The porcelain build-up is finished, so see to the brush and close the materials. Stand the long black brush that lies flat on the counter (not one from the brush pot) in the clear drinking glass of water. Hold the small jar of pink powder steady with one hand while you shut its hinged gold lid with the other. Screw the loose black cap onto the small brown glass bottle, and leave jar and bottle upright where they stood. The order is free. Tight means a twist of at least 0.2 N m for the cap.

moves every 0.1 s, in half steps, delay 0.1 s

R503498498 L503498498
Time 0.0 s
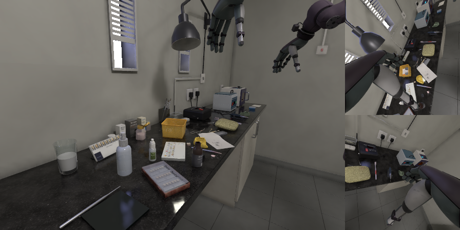C513 R639492467500600500481500598114t515476637i521609641m504609641r487610636l472611618e717413385 L545476397500600500519500402114t515524637i521391641m504391640r487390636l472389618e609411304

R503502498 L503500498
R503510498e500512500 L503508498e500512500
R502522499e500524500 L503522498e500524500
R502536499e500540500 L502536499e500540500
R502546499e500548500 L502548499e500548500
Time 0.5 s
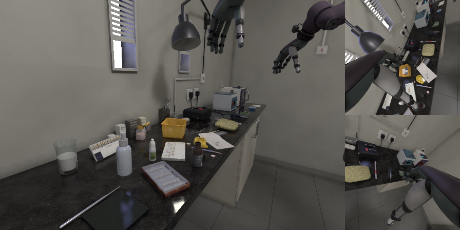C513 R639494467500600500481500598114t515476637i521609641m504609641r487610636l472611618e717414385 L545478396500600500519500402114t515524637i521391641m504391640r487390636l472389618e609413304

R503558498e498554501 L502558499e498552501
R503564498e498554501 L503562498e500554500
R503562498e498554501 L503560498e500554500
R502556499e500554500 L503556498e500554500
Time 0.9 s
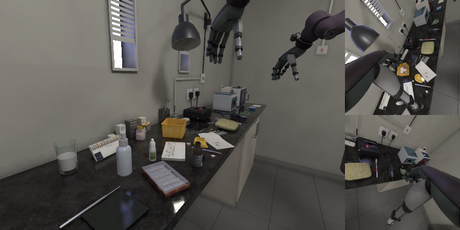C513 R639503467500600500481500598114t515476637i521609641m504609641r487610636l472611618e717422385 L544487397500600500519500402114t515524637i521391641m504391640r487390636l472389618e608421304

R502552499e500554500 L503552498e500554500
R503550498e502554499 L504548499e500554500
R503550498e502554499 L504550499e500554500
R503552498e502554499 L503550498e500554500
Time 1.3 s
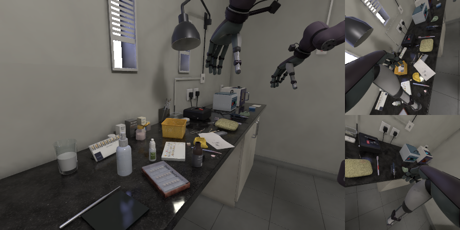C513 R639511467500600500481500598114t515476637i521609641m504609641r487610636l472611618e717431385 L544496396500600500519500402114t515524637i521391641m504391640r487390636l472389618e608430304

R502554499e500554500 L503554498e500554500
R502552499e500554500 L502550499e500554500
R502550499e500554500 L502550499e500554500
R503548498e502554499 L502550499e500554500
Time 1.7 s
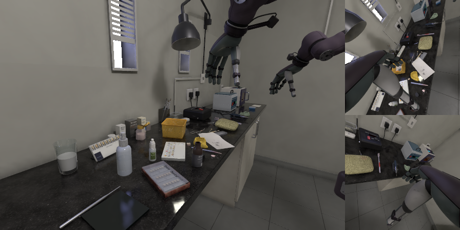C513 R639522467500600500481500598114t515476637i521609641m504609641r487610636l472611618e717440385 L545506397500600500519500402114t515524637i521391641m504391640r487390636l472389618e609439304

R503552498e502554499 L503552498e500554500
R503552498e500554500 L503552498e500554500
R502552499e500554500 L503550498e502554499
R502552499e500554500 L503550498e500554500
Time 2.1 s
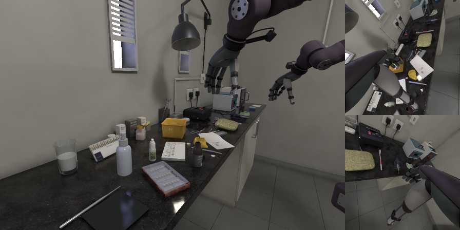C513 R639530467500600500481500598114t515476637i521609641m504609641r487610636l472611618e717449385 L545515397500600500519500402114t515524637i521391641m504391640r487390636l472389618e608448304

R502550499e500554500 L502550499e500554500
R503546498e502554499 L502546499e500554500
R503534498e503548498 L502536499e502550499
R502520499e503534498 L503520498e502534499
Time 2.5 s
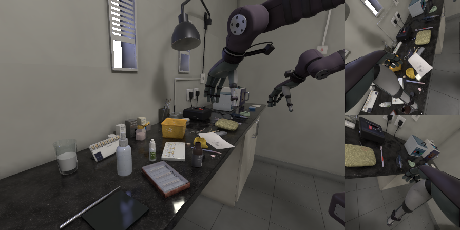C513 R639539467500600500481500598114t515476637i521609641m504609641r487610636l472611618e717458385 L545523397500600500519500402114t515524637i521391641m504391640r487390636l472389618e609457304

R502508499
hold
L502500499
hold
hold
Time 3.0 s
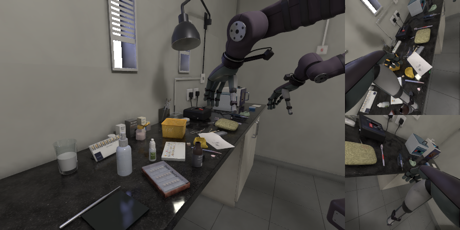C513 R639542467500600500481500598114t515476637i521609641m504609641r487610636l472611618e717463385 L545526396500600500519500402114t515524637i521391641m504391640r487390636l472389618e609461304

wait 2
Lr500502500
Li501500500m501500500r500525500l499510505
Li502500500r501559483l499545506
Li502500500m502500500r503569452l503576481
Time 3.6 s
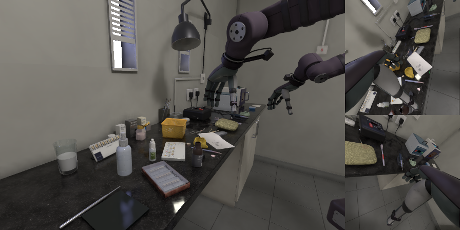C513 R639542467500600500481500598114t515476637i521609641m504609641r487610636l472611618e717463385 L545526397500600500519500402114t515524637i521391641m504391640r487392636l472389618e609461304

Li502500500r504548439l506565448
Lr503519460l505530443
Lr501503485l503503468
Lr500500493l501498488
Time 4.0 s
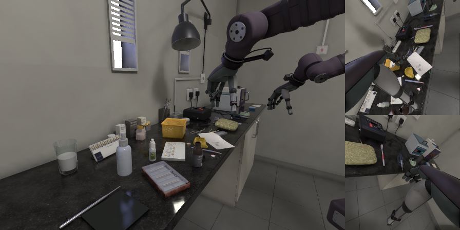C513 R639542467500600500481500598114t515476637i521609641m504609641r487610636l472611618e717463385 L545526397500600500519500402114t515525637i524391641m506391640r491468577l476471576e609461304

L499500498t500495502i500506500m500506500l501499495
L483516493500494500500t500489502i500512500m500512500
L462536488500488500500t500489502i500512500m500512500
L436562479500480500500t500487501i500512500m500512500
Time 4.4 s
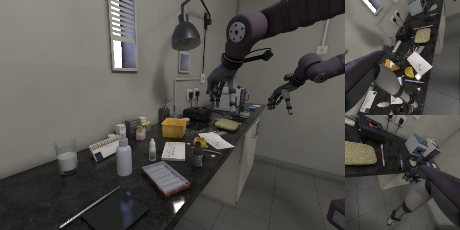C513 R639542467500600500481500598114t515476637i521609641m504609641r487610636l472611618e717463385 L544527396500600500520500402108t515520639i524397641m506397640r491468571l478468563e608461304

L418582474501476502500t500488500i500512500m500512500
L424600475501474502500t500489500i500512500m500512500
L442608480501478502500t500491500i500512500m500512500
L468600489501484502500t500488500i500512500m500512500
